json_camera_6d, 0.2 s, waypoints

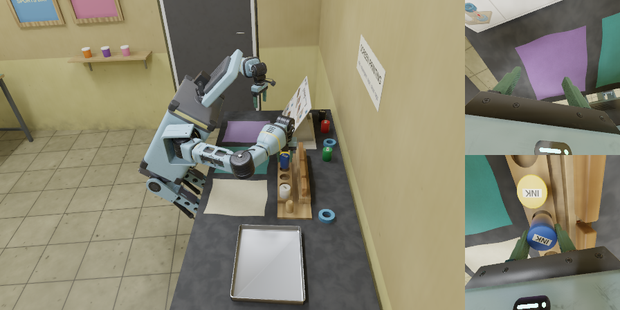R 263 22 1687, 8 81 58, 99 0 -15, 48. L 168 -316 2029, 8 81 58, -59 51 -63, 84. Base. Camera 1112, -9 -81 -58
{"right": {"position": [0.263, 0.022, 1.687], "rotation": [0.120, -0.586, 0.801, 0.989, 0.004, -0.145], "gripper": 0.048}, "left": {"position": [0.168, -0.316, 2.029], "rotation": [0.801, 0.291, -0.523, -0.593, 0.505, -0.627], "gripper": 0.084}, "base": [0.000, 0.000, 0.000]}

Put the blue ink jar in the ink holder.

{"right": {"position": [0.263, 0.024, 1.688], "rotation": [0.120, -0.586, 0.801, 0.989, 0.004, -0.145], "gripper": 0.038}, "left": {"position": [0.168, -0.316, 2.029], "rotation": [0.801, 0.291, -0.523, -0.593, 0.505, -0.627], "gripper": 0.084}, "base": [0.000, 0.000, 0.000]}
